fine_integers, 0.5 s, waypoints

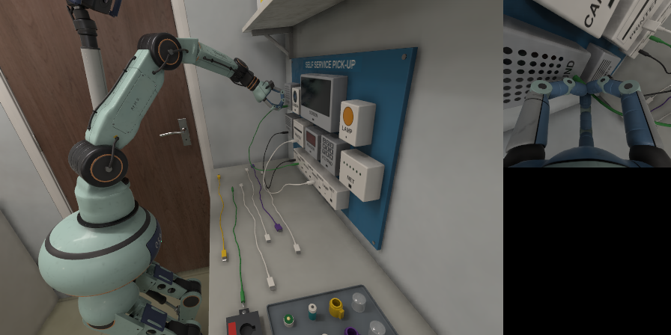R 619 355 338, 72 -5 -69, -69 6 -72, 1, tips 0 -8 131, 8 2 134, -9 2 134. Base. Camera 319 -678 539, 12 90 -42, 98 -17 -9
61888,35542,33811,-16743,18249,-7726,116,0,-830,13105,755,175,13405,-939,239,13360,0,0,0

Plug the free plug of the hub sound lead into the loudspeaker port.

57487,33221,37457,-15944,18765,-7108,1647,0,-1733,13292,1493,854,13292,-1423,856,13301,-19,0,4
